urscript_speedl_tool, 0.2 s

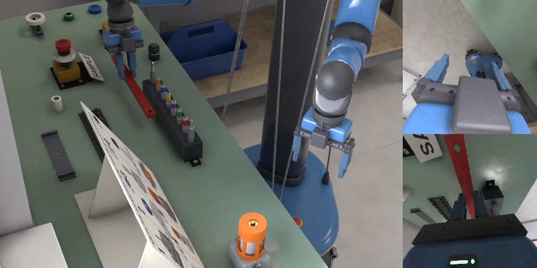R -175 1060 1468, 8 97 -22, 91 2 42, 21. L 281 998 1066, 0 100 0, -87 0 49, 94. Base. Camera 1980, 2 65 76, 100 -2 0

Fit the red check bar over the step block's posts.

speedl(in_tool([-0.146, 0.010, -0.143, 0.13, -0.05, 0.04]), a=5) # right
rq_move(254) # right
speedl(in_tool([0.000, 0.000, 0.000, 0.00, 0.00, 0.00]), a=5) # left
rq_move(0) # left
set_base([0.000, 0.000, 0.00])
